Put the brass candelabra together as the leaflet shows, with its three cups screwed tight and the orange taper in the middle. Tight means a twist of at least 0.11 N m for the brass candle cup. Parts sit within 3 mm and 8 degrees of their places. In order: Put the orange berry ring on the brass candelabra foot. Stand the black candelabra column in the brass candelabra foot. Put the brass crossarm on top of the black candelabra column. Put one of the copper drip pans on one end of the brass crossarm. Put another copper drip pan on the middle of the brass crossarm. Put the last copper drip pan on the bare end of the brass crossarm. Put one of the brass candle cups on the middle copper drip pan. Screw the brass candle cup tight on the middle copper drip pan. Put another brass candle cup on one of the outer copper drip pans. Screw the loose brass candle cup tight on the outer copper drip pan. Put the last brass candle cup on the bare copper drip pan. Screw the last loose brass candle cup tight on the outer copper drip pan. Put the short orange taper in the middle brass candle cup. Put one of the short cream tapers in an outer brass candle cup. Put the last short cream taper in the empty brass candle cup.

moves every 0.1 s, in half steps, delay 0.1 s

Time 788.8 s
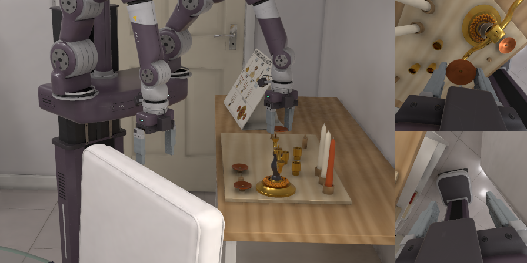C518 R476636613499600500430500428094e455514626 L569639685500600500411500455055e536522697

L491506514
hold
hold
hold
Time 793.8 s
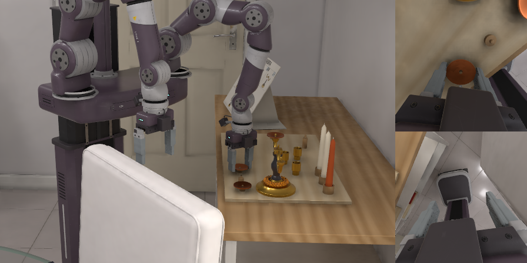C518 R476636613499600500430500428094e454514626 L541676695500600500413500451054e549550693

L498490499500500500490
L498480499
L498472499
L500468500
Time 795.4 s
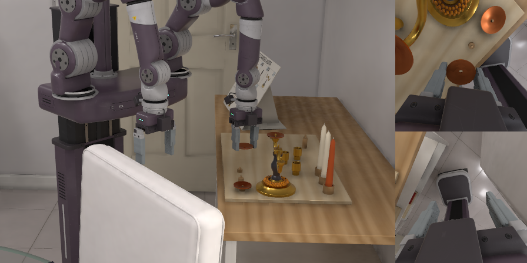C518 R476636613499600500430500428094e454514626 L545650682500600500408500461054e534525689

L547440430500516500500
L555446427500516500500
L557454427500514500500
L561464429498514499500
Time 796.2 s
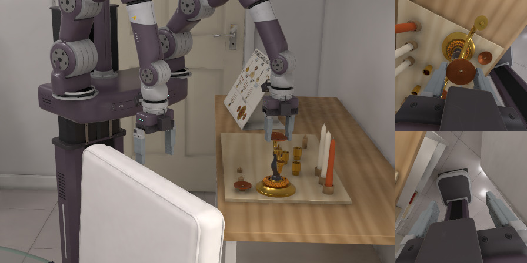C518 R476636613499600500430500428094e454514626 L567637655499600501402499478054e533525680

hold
hold
hold
hold
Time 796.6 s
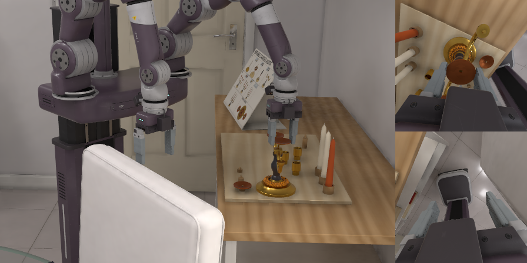C518 R476636613499600500430500428094e454514626 L567638654500600500402500479054e533526680

hold
L496500518
L492504533
L491508535
L493510525
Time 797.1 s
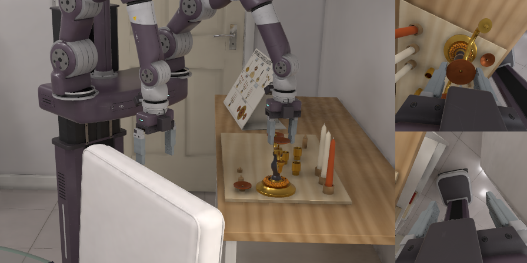C518 R476636613499600501430500428094e454514626 L567639658500600500402500479054e534525682

L495508513
L496502505
L497498501
hold
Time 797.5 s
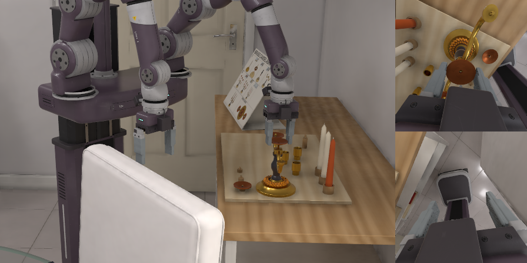C518 R476636613499600500430500428094e454514626 L566641661500600500402500479054e534526682

hold
hold
L497504501
L497510501
L498516499
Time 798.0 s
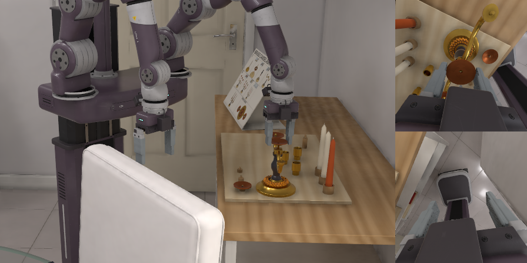C518 R476636613499600500430500428094e454514626 L566641661499600500402499479054e535526682

L498518499
L497512501
L497504501
hold
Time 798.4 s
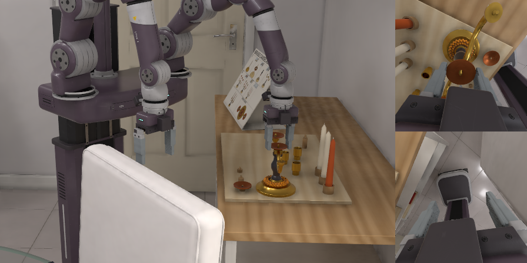C518 R476636613499600500430500428094e454514626 L566645661500600500402500479054e536528681

hold
L497498501500500500514
hold
hold
hold
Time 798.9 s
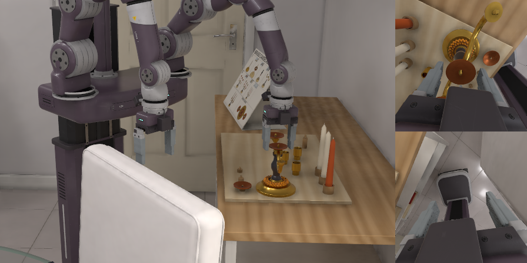C518 R476636613499600500430500428094e454514626 L566645661500600500402500479068e536528681

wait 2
L500484500
L496470500501498498500
L477458498500486500500
L453454495500472500500
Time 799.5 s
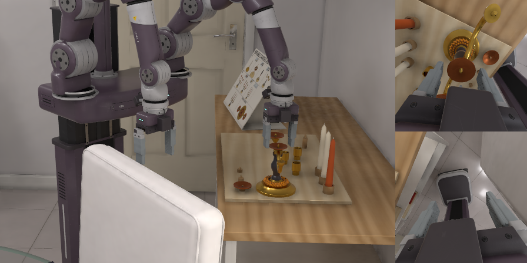C518 R476636613499600500430500428094e454514626 L566641661500600500403500477068e533524682

L428464493500456500500
L414486491500446500500
L415522492500440500500
L430556493499438502500
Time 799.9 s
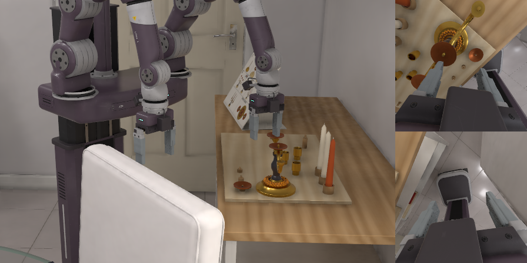C518 R476636613499600500430500428094e454514626 L551636659501600500415501447068e524519680

L451582495499438502500
L467592498499438502500
L477596500499440502500
L485592501498446499500
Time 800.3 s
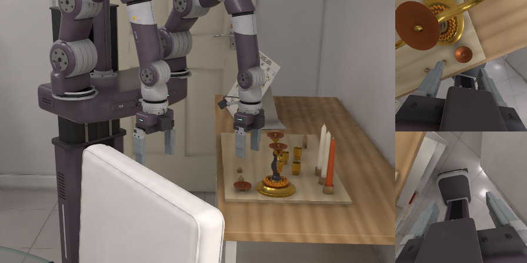C518 R476636613499600500430500428094e454514626 L542653658500600500447500415068e528532671

L491578501498458499500
L495558502498472499500
L497532503498486499500
hold
